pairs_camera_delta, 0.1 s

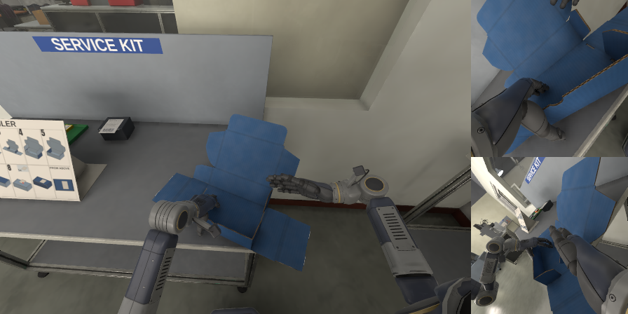R 147 137 549, -81 55 -20, -52 -52 68, 31, tips 55 103 75, 27 143 97, 4 156 99, -18 145 98, -40 123 85. L -93 213 649, -1 70 71, -41 65 -64, 96, tips 16 8 123, 21 -106 124, 4 -106 125, -12 -106 122, -28 -104 103. Base. Camera 1475, 0 -71 -71

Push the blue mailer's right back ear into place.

R: position x=-2 y=+3 z=+1 rotation rx=-0.1 ry=+0.0 rz=+0.0 grip=+1 thumb thumb_x=+0 thumb_y=+0 thumb_z=+0 index index_x=+0 index_y=+0 index_z=+0 middle middle_x=+0 middle_y=+0 middle_z=+0 ring ring_x=+0 ring_y=+0 ring_z=+0 little little_x=+0 little_y=+0 little_z=+0 | L: position x=+1 y=+11 z=+5 rotation rx=-2.9 ry=-0.3 rz=+0.8 thumb thumb_x=+0 thumb_y=+0 thumb_z=+0 index index_x=+0 index_y=+0 index_z=+0 middle middle_x=+1 middle_y=+5 middle_z=+2 ring ring_x=+0 ring_y=+0 ring_z=+0 little little_x=+0 little_y=-1 little_z=+0 | base forward=+0 left=+0 turn_left=+0.0
